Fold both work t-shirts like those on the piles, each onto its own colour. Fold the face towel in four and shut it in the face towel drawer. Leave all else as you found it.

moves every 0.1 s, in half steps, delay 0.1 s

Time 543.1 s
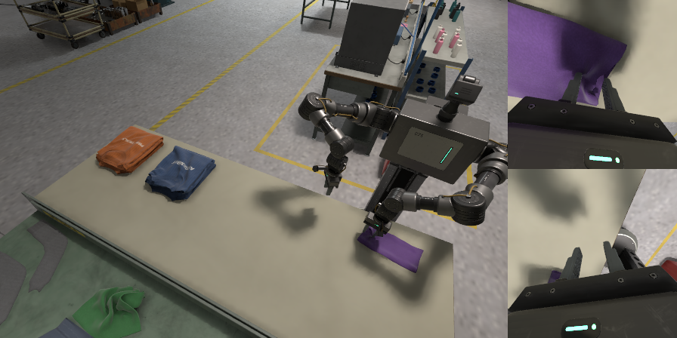C546 R601762467500600500499500600040e572667515 L653795425494600504418493556038e702695393

hold
L502500499
hold
L502502499499500498500
L502504499496500493500
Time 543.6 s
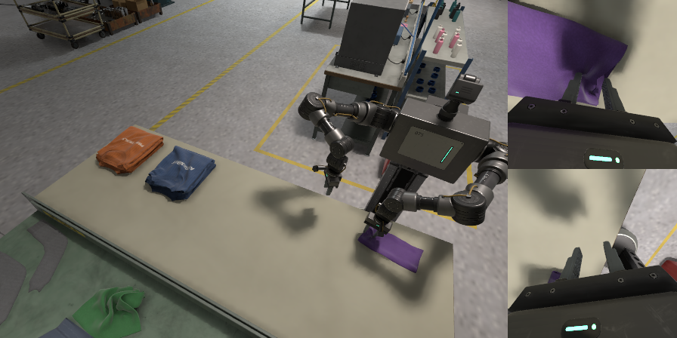C546 R601762467500600500499500600040e572668515 L653795424494600503417493556038e702695394

L502506499493500490500
L500508500493500490500
L500508500492500488500
L502508499492500488500
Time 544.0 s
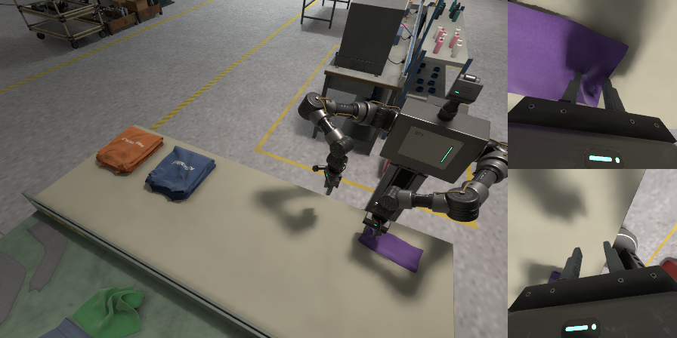C546 R601762467500600500499500600040e572668515 L653796424501600499417502556039e697695399

L500508500494500492500
hold
hold
hold
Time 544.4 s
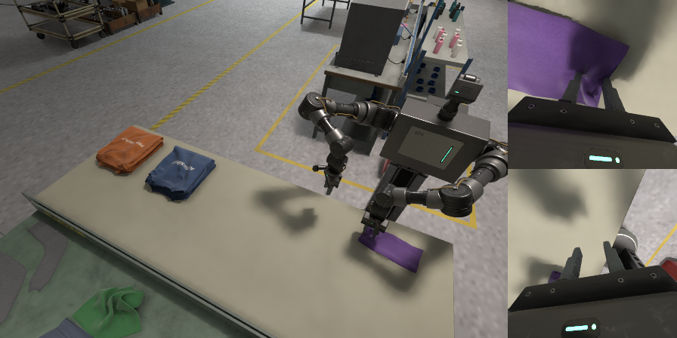C546 R601762467500600500498500600040e572668515 L653796424505600496417507556039e695695402

L502506499499500498494
L503506498499500498490
L505508497499500498490
L507508496499500498490
